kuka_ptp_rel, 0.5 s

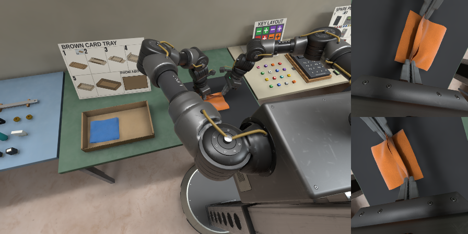R joints 82 10 -110 78 -55 10 76, 518 -32 831, -13 28 -95, 98 -9 -16, 2. L joints 84 21 -114 91 -50 5 84, 500 95 832, -9 -30 -95, -96 -22 16, 3. Torso joints 774. Base. Camera -16 389 1606, 47 -12 -88, -18 -98 4

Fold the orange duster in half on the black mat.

R: PTP_REL {A1 -2.03, A2 -2.45, A3 -0.64, A4 -10.14, A5 -0.22, A6 6.75, A7 -2.49}
R: GRIP(3.4)
L: PTP_REL {A1 -1.96, A2 -1.06, A3 0.31, A4 -8.59, A5 -0.07, A6 7.55, A7 -1.84}
L: GRIP(5.1)
